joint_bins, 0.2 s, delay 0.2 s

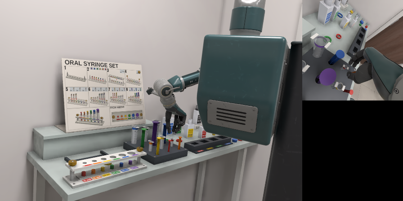R joints 106 71 -127 116 -112 100 -27, 394 -393 113, 0 2 -100, -28 -96 -2, 20, tips 15 29 124, 24 65 125, 6 64 126, -10 40 66, -21 39 60. Torso joints 762. Base. Camera -87 645 411, 50 -85 -15, -85 -52 10

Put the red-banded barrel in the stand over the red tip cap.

128 128 128 128 127 127 128 55 128 128 128 128 128 128 128 128 128 128 128 128 128 128 128 128 128 128 128
